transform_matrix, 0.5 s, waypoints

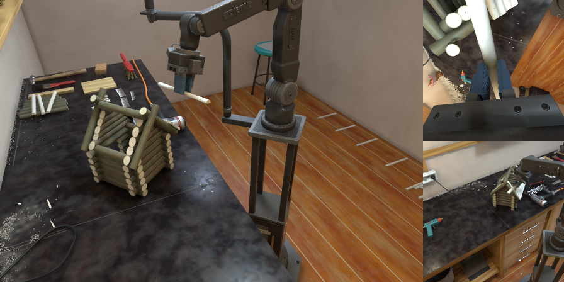R 301 -242 304, 32 -8 -94, -86 39 -33, 15. Camera 1061 175 701, -76 -33 -56, -38 93 -4
matrix: -0.393 -0.863 0.318 0.301 -0.918 0.388 -0.083 -0.242 -0.052 -0.325 -0.944 0.304; gripper: 0.015

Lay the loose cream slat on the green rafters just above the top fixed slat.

matrix: -0.204 -0.880 0.430 0.282 -0.979 0.195 -0.066 -0.357 -0.026 -0.434 -0.901 0.282; gripper: 0.000
